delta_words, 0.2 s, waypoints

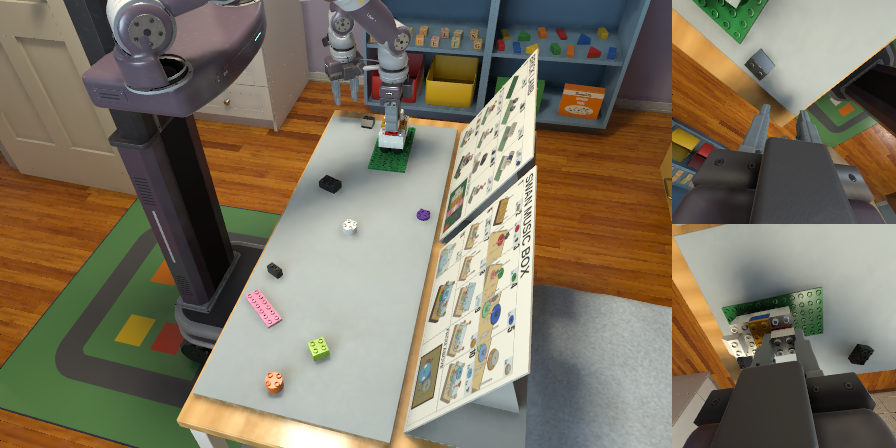R 97 764 1134, 1 100 -1, -26 -1 -97, 31. L -22 788 1300, -1 100 0, -95 -1 -32, 40. Base. Camera 873, -4 70 71, 100 6 0

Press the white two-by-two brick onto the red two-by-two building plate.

R away 1 tipaway 0 close 10 L near 1 tipaway 0 B500501500
